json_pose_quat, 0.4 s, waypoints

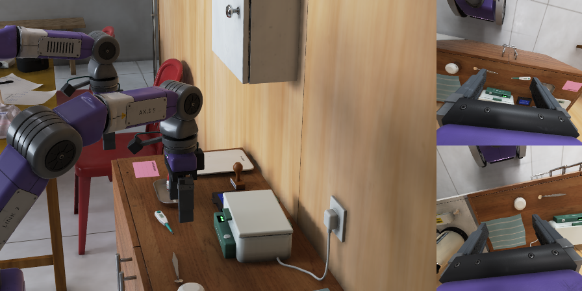R 483 29 1117, 0 0 -100, 0 100 0, 94. L 368 392 1137, 0 0 -100, 0 100 0, 94. Camera 254 -1265 1778, 21 90 -38, 97 -23 0
{"right": {"position": [0.483, 0.029, 1.117], "rotation": [0.000, 0.000, -1.000, 0.000], "gripper": 0.094}, "left": {"position": [0.368, 0.392, 1.137], "rotation": [0.000, 0.000, 1.000, 0.000], "gripper": 0.094}}

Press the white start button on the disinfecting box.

{"left": {"position": [0.377, 0.390, 1.131], "rotation": [0.006, 0.030, 0.999, 0.008], "gripper": 0.054}}
